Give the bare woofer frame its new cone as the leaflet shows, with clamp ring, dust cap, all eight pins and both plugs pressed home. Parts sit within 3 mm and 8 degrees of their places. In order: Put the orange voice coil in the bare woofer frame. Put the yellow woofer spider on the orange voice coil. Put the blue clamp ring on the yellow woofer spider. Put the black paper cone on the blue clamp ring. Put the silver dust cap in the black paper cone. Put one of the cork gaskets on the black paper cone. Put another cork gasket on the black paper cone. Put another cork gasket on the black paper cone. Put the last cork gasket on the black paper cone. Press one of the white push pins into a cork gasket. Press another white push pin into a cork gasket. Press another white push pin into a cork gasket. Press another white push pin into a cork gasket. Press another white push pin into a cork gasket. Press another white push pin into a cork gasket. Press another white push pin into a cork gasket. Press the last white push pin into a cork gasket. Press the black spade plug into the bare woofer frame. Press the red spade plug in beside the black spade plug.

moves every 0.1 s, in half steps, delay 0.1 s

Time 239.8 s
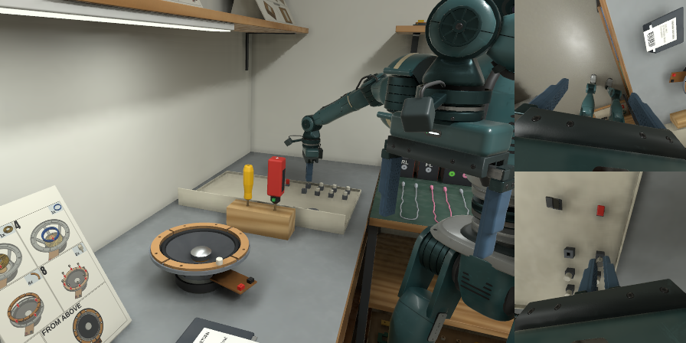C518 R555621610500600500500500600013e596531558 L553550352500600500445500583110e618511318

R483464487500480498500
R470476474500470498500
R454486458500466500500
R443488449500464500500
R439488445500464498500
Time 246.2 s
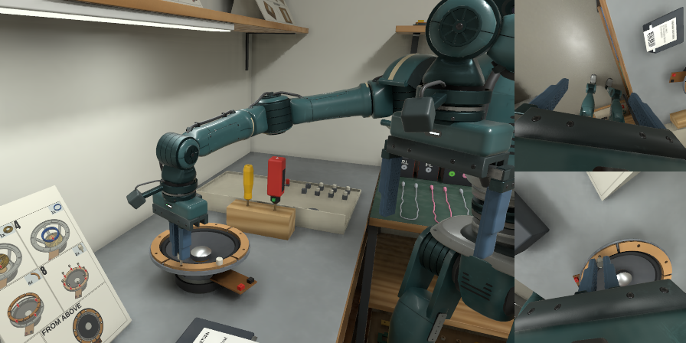C518 R467602427498600504424496565012e513539484 L553550352500600500445500583110e618511318

R498504498
R498504498
R500504500
R500504502
R500504502
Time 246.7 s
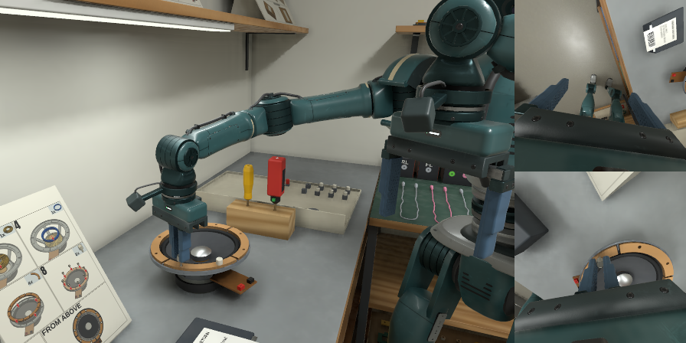C518 R466603427498600504424496565012e513540484 L553550352500600500445500583110e618511318

R500506500
R500508500
R500508502
R500508502
R500510502
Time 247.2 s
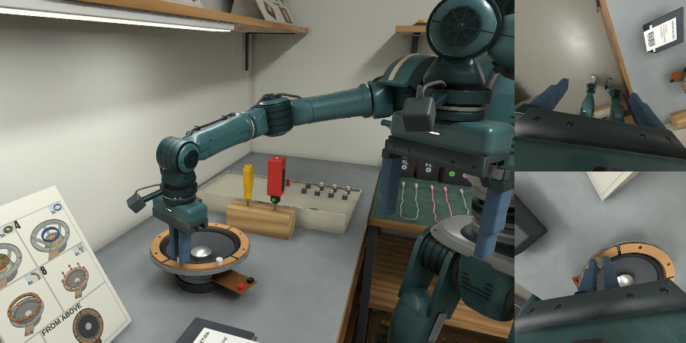C518 R466604427498600504424496565012e514540484 L553550352500600500445500583110e618511318

R500510502
R500508502
R500510502
R500512502
R500512502
R500514502
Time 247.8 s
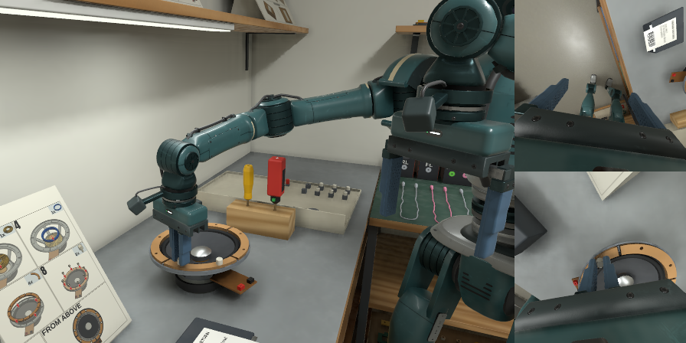C518 R466605427498600503424496565012e514541484 L553550352500600500445500583110e618511318

R500516502
R500516502
R500518502
R500516500
R500516500
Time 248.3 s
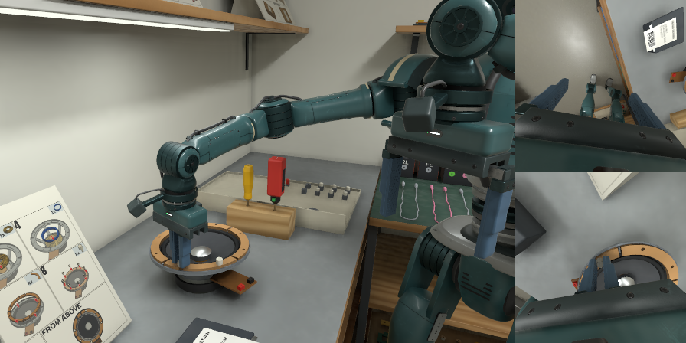C518 R466606427498600503424496565012e514541484 L553550352500600500445500583110e618511318

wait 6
R500512500
R500508500
R500506500
R500502500
R500500500
R500498500
R500496500
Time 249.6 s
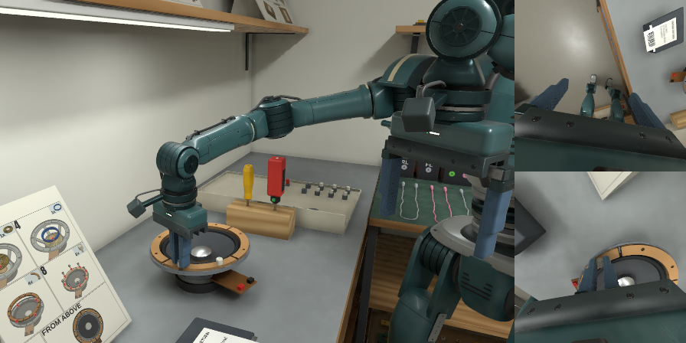C518 R466606427498600504424496565012e514541484 L553550352500600500445500583110e618511318

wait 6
R500500500
hold
hold
hold
R500500500500500500515
hold
hold
hold
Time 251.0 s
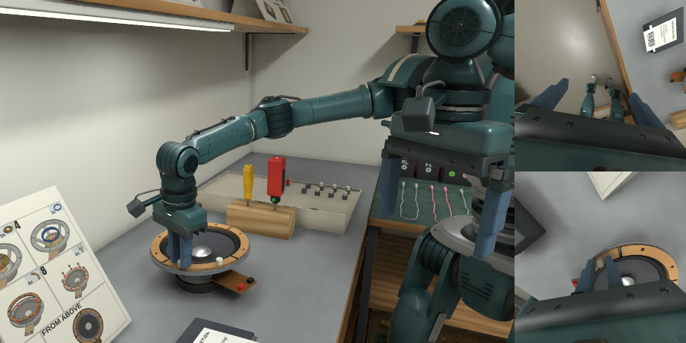C518 R466606427498600504424496565025e514541484 L553550352500600500445500583110e618511318

hold
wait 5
R500486500
R500472500
R500462502500504500500
R501462512500510500500
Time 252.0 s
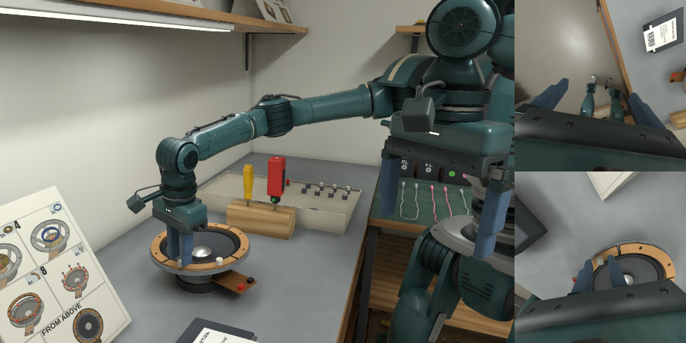C518 R466603427498600504424496565027e514540484 L553550352500600500445500583110e618511318

R502472542500518500500
R506486576500526500500
R507494594500526500500
R507496598500522498500
R506496600500518498500
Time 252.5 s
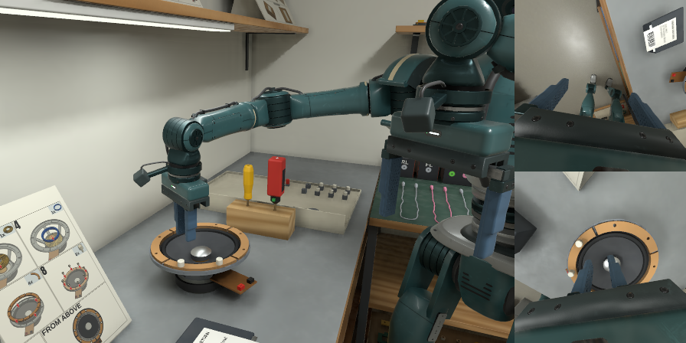C518 R467597442498600504437496577027e515538498 L553550352500600500445500583110e618511318

R506498602500516500500e528486581
R506500600500516500500
R508500600500516498500
R510500602498516500500
R510500602498516500500
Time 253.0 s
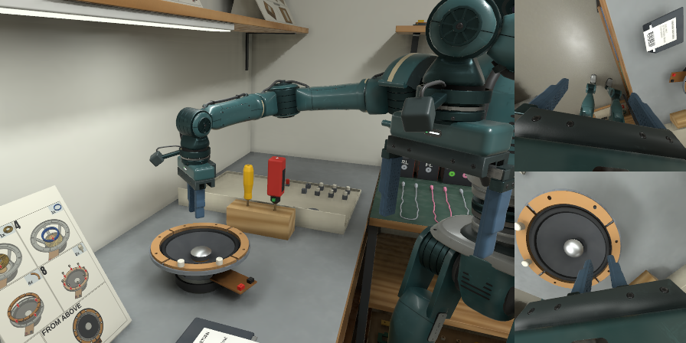C518 R469596469499600504450496587027e523535520 L553550352500600500445500583110e618511318

R512500604500516498500
R512496602500516500500
R515496599500516500500
R519496599500516500500
R523498599500512500500
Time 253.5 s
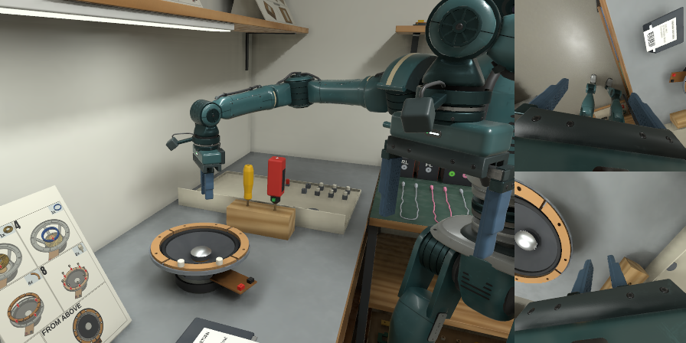C518 R472596498500600503464497593027e535530536 L553550352500600500445500583110e618511318

R525500599500506500500
R525500599498502500500
R524498601498502500500e550482533
R529496599498502500500
R539496592498502500500
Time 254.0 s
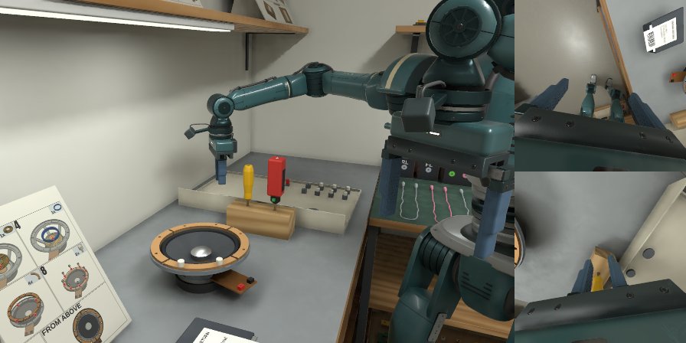C518 R479595525499600502470498596027e549524547 L553550352500600500445500583110e618511318

R549498589498504500500
R555504585498504500500e559480525
R562512579500504500500
R568522572500504500500
R576528564498504500500
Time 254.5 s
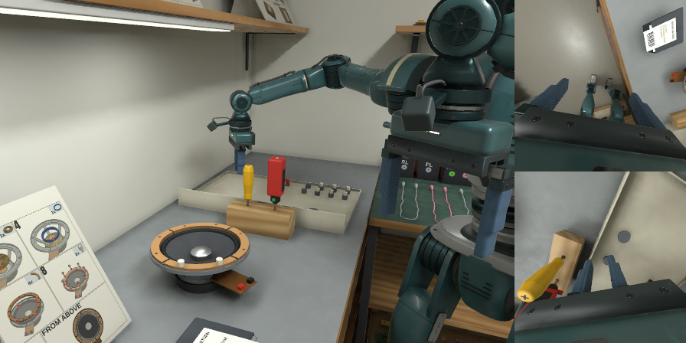C518 R493596549499600500473500596027e565517554 L553550352500600500445500583110e618511318

R577530558498504500500
R579532554498504500500
R581532550498506500500e558494507
R581530550
R581528550500506500500
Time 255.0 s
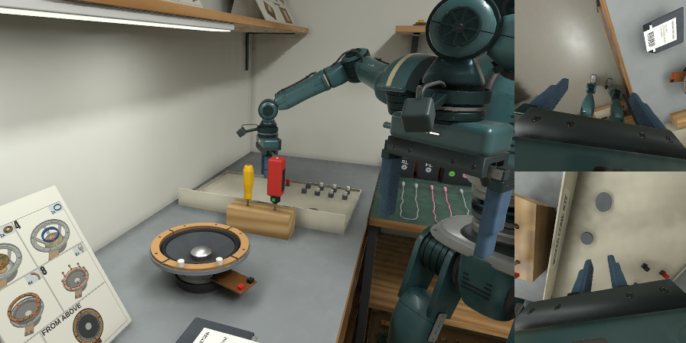C518 R514604565499600498478502597027e581513557 L553550352500600500445500583110e618511318

R583520552500514500500
R585512551500520498500
R589508551502522498500
R589508549502522498500
R591510549502522498500
